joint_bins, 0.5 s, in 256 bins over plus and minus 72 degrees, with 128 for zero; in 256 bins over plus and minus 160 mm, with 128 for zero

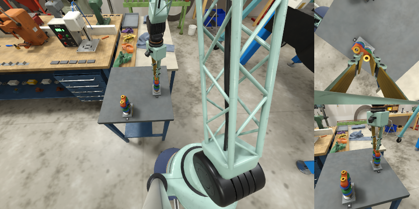R joints -15 35 114 0 31 -106, 697 180 196, 0 0 -100, 85 52 0, 24. Torso joints 260. Camera 47 207 793, 51 -3 -86, -5 -100 0

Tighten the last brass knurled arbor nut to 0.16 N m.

128 128 128 128 128 207 1 128
